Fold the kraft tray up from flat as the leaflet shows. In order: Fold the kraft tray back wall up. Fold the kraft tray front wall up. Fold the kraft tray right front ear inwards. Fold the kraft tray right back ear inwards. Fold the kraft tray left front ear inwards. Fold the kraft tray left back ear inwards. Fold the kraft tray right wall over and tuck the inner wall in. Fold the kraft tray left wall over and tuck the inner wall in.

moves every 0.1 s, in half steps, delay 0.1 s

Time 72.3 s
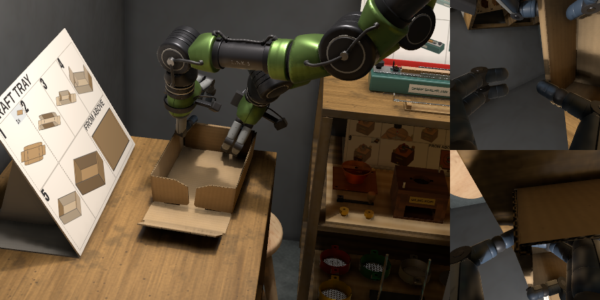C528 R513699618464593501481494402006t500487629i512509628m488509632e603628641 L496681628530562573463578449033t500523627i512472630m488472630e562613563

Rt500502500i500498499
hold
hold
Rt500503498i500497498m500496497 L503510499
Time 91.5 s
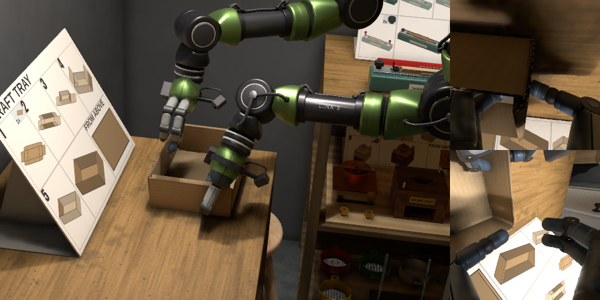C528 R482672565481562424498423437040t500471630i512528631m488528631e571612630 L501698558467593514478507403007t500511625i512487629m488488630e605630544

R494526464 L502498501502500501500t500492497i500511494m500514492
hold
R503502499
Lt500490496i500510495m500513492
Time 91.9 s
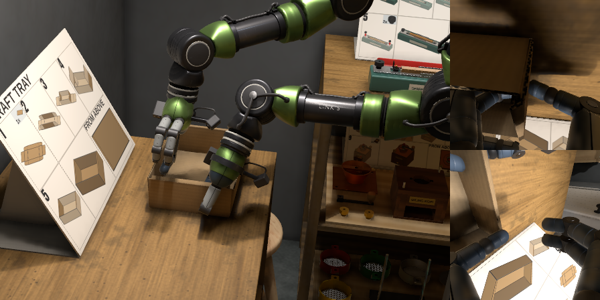C528 R480677556481562424498422437040t500471630i512528631m488528631e566607625 L501698558467593515478508403005t500511626i512488629m488490630e605630544

hold
Lt500488494
R502498501
hold
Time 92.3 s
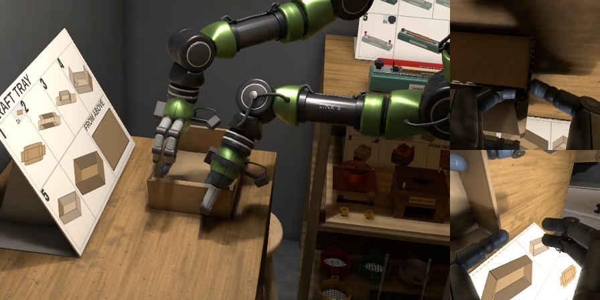C528 R480677556480562424498422437040t500471630i512528631m488528631e566607624 L501698558467593515478508403005t500512628i512490628m488491629e605630544

L506498502
hold
hold
hold
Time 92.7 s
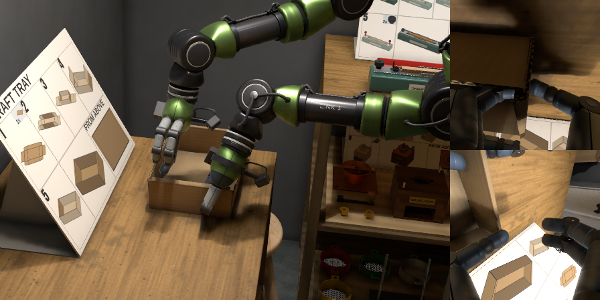C528 R480677556480562424498422437040t500471630i512528631m488528631e566607624 L501698558467593515479508403004t500512628i512490628m488491629e606630543

R505496491500490500500
R506498483500484500500 Lt500490494i500507497m500511493
R506506483500484500500 Lt500492496i500506498m500510494
R505516493 L502498501i500505499m500509495
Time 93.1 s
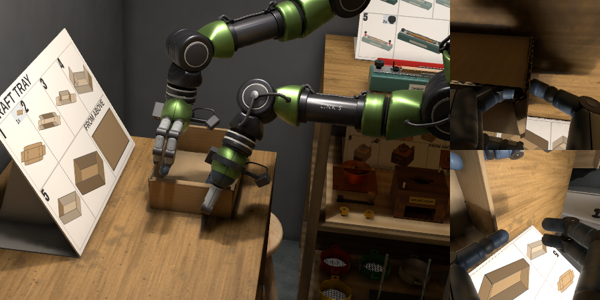C528 R481677554485562423501422437040t500471630i512528631m488528631e565605623 L501698558467593515479508403004t500512628i512490629m488491629e606630543

R503522503 Lt500493497
R503524510 Lt500494497i500504498m500508495
R504526512t500498501
R506528513t500495502 Li500504498
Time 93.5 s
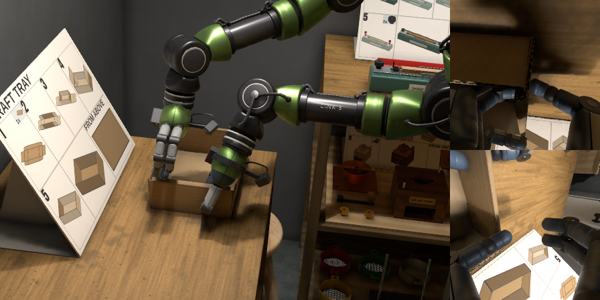C528 R481680554487562423503422437035t500477627i512528631m488528631e562602622 L501698558467593515478508403005t500513628i512489629m488491629e606630543

R507526511t500491504 Lt500494497
Rt500487505 Lm500507496
Rt500483507 Lt500493497m500508495
Rt500480508 Li500504499m500508496
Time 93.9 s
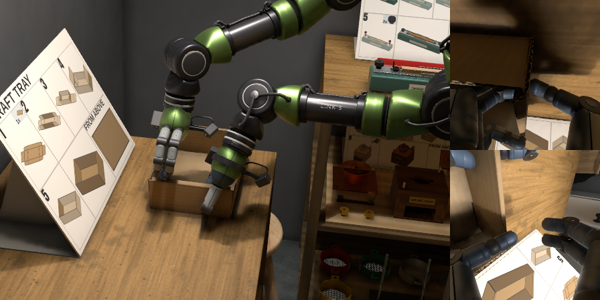C528 R480682555486562423503423437029t500482624i512528631m488528631e561601622 L501698558467593515478508403005t500512628i512490629m488491629e606630543

Rt500478508
Rt500475509 Lt500494497
Rt500473509
Rt500472508
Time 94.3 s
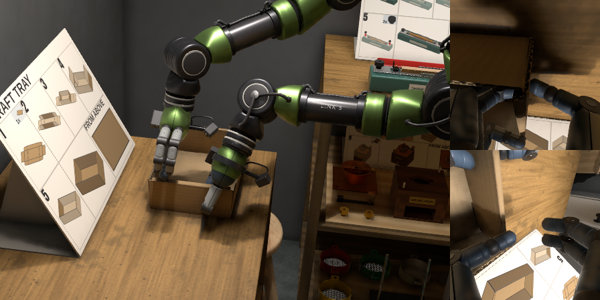C528 R481681555486563423503423437031t500480625i512528631m488528631e561601622 L501698558467593515478508403004t500512629i512490630m488491630e605630543

Rt500471508
Rt500470507 Lt500495498i500504498m500507495
R506520507t500469507 L502498501500496500500t500497499i500503498
R506522507t500468507 L503498499500494500500i500502498m500506495
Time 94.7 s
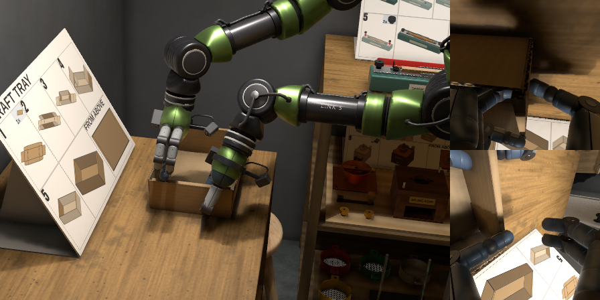C528 R481681555486563423503423436034t500477627i512528631m488528631e561601622 L501698558467593515478508403005t500512628i512489631m488491631e605630544

R506524507t500468506 L503500497500492500500t500498500i500501499m500505496
Rt500468506 L504500495500492500500t500499500
R505528508t500467506 L506502496500490500500i500501499m500505496
Rt500467505 L504502495i500501499
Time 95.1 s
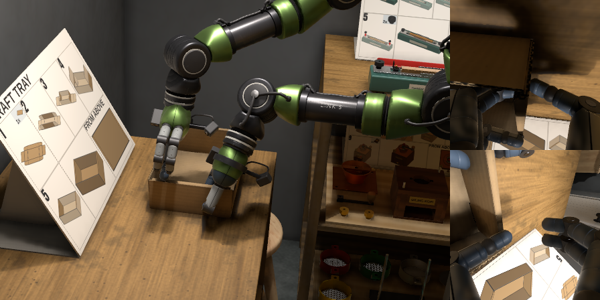C528 R481680555486563423503423436036t500476627i512528631m488528631e561601622 L502698557466593513482508402006t500513629i512489631m488490631e605630544

R505528508 L504502495500494500500m500505496
Lm500505497
hold
Lm500505497
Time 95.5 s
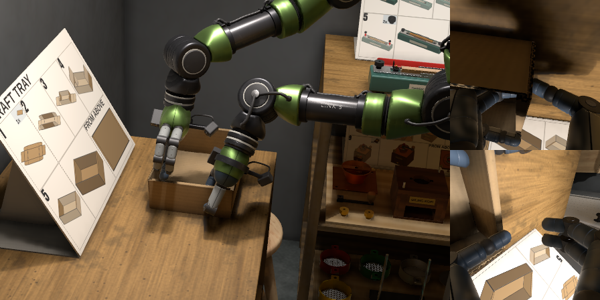C528 R481680554486563423503423436037t500474627i512528631m488528631e560600621 L502698557465593512485507401006t500513629i512489630m488489631e605630544

Li500500499
Lt500499500
R505520508 Li500501500m500502499
R505502504 L501500498t500500499i500501500m500501500
R504482506 L502500501t500502500i500499501m500499500
R507464509 L502500501t500503500i500497500m500498500
R509464512t500478503 Lt500505500i500495500m500496499
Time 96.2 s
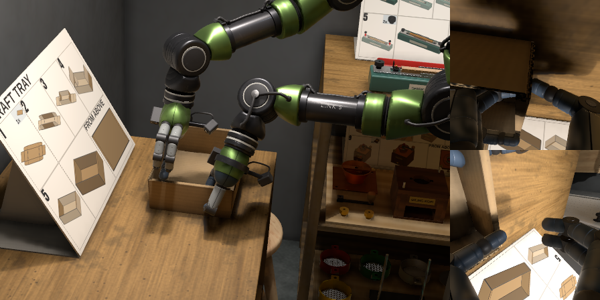C528 R480678554486563424502423436046t500465630i512528631m488528631e561602622 L502698557465593512485508401008t500513629i512488631m488488632e605630544

R507474509t500487501 Lt500508500i500492500m500491499
R505482504t500509497 Lt500510500i500489500m500488499
Rt500517495 Lm500491500
Rt500517496
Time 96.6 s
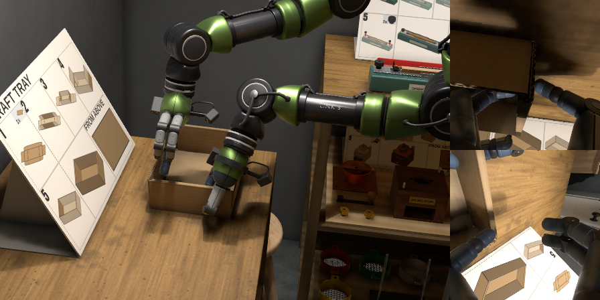C528 R481674555487562423503423437057t500454634i512528631m488528631e565606624 L502698557466593512486508401023t500521629i512481631m488481631e606630543

Rt500511497 Lt500502500i500498500m500498500
R504498508t500498503i500507504m500507504 L499498502499500497500t500504500i500496500m500496500
R516486538508498501500t500487514i500515515m500515515 L499492502499500491500t500512505i500489505m500488505
R528476574519494501500t500483515i500514514m500514514 L499484502497500484500t500519516i500481516m500480516
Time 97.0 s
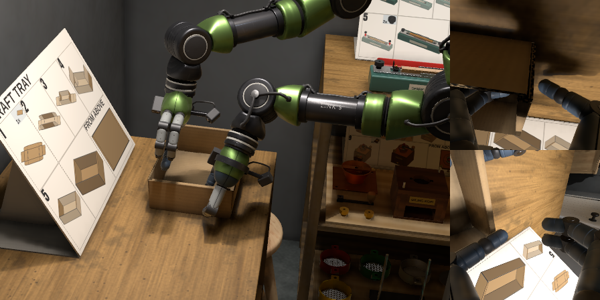C528 R481674555487562423503422437043t500469630i512529631m488529631e565606624 L502698557466593512486508401033t500526630i512475631m488475631e606630543

R539464602525492501500m500509509 L499478502496502477500t500517515i500481515m500481515
R544460612528492500500t500493504i500506504m500507504 L499474502494502475500
R548460613529492498500 L497474501494502475500t500506503i500494503m500495503
R550464614530492498500 L498472499496502475500t500504501
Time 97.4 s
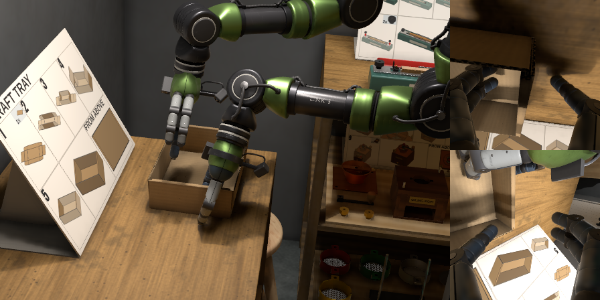C528 R486669570489571431506431428075t500453645i512544645m488544645e573614630 L502695557476597510486507401074t500545645i512454646m488454646e600629545

R550470614528498500500m500501500 L501460498500502483500i500499500m500499500
R549476616528506500500 L499444496
R551478617525512501500 L503434492503500497500
R553478617525514501500 L501428492505500498500
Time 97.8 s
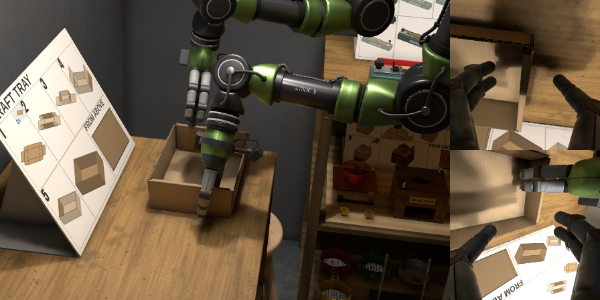C528 R494664589490582443506443418079t500451645i512547647m488548646e582620637 L502689557487599510486508401079t500549646i512452647m488452647e595629546

R553480617525514501500 L494422481509500499500
R551482617524514498500 L486414469513500498500
R549486616524512498500 L479406454516500497500
R550488608522510497500 L476406449518500498500
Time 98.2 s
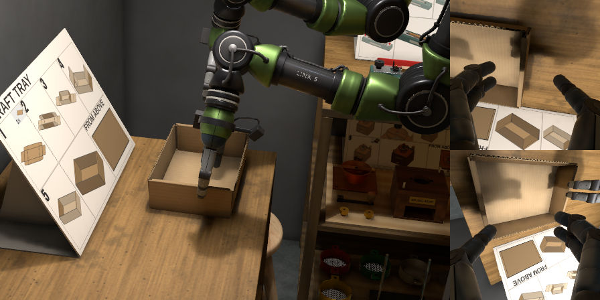C528 R503661610485589456500456410079t500451645i512547647m488548646e591624642 L501676554488598514486513402079t500549646i512452647m488452647e594628545

R536492577515508499500 L483432460513500498500
R522494540
L500488494
hold
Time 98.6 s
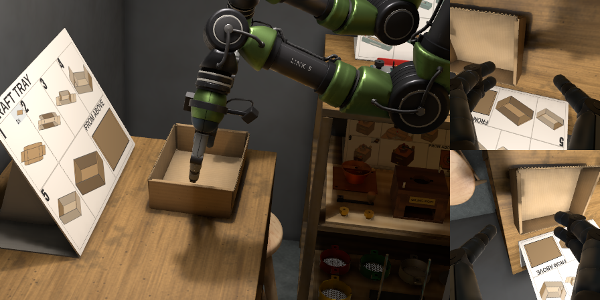C528 R509659624484593466495464407079t500451645i512547647m488548646e598627646 L497664547489597523486521403079t500549646i512452647m488452647e589628544

hold
hold
hold
hold
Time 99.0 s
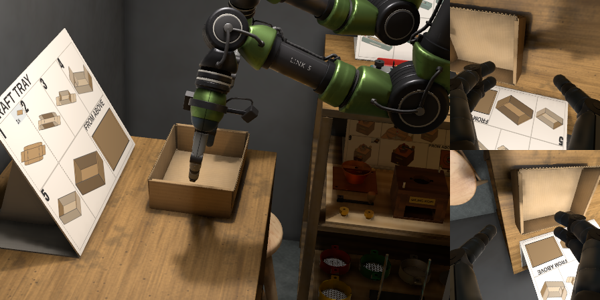C528 R509659624484593466494465407079t500451645i512547647m488548646e598627646 L497663547489597523486521403079t500549646i512452647m488452647e589627544

hold
hold
hold
hold
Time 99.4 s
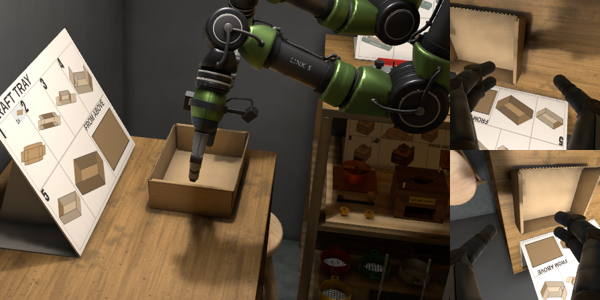C528 R509659624484593466494465407079t500451645i512547647m488548646e598627646 L497663547489597523486521403079t500549646i512452647m488452647e589627544

done
